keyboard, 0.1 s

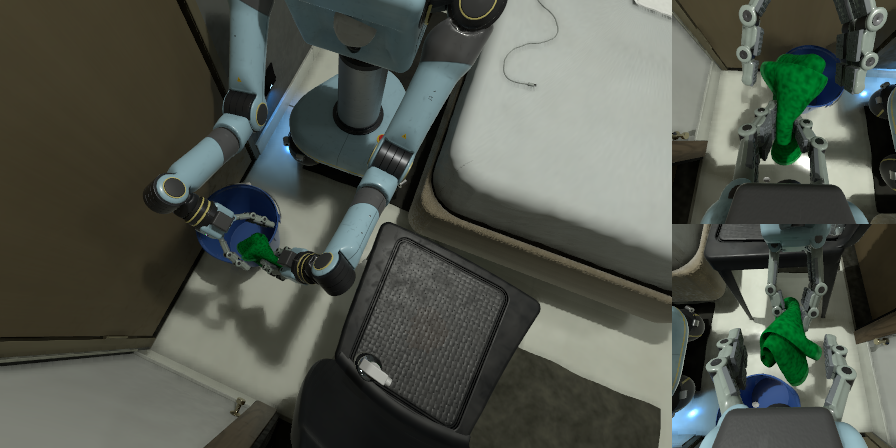R -180 730 199, 65 71 -27, -38 -1 -93, 93. L -150 754 170, -66 70 27, 38 0 93, 13. Camera 1263, 1 94 33, 100 -1 0

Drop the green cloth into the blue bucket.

R> s1 x40 L> x6
